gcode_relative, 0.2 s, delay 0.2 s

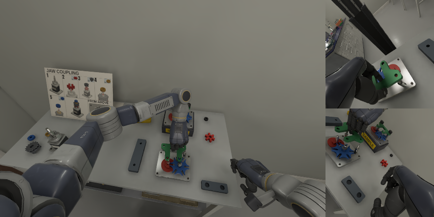R 323 -228 142, 0 0 -100, 94 34 0, 21, tips 16 21 107, 17 72 108, 6 44 74, -10 40 66, -21 39 60. L 439 14 107, 0 0 -100, 100 8 0, 9, tips 15 -29 124, 15 -61 126, 7 -45 63, -11 -43 56, -22 -42 51. Base. Camera 113 11 685, 69 11 -72, 16 -99 0

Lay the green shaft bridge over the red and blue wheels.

T1 G91 G1 X0.0 Y0.3 Z0.1 A0.0 B0.0 C0.0 S21.7
T2 G91 G1 X0.0 Y0.5 Z0.0 A0.0 B0.0 C0.0 S0.0
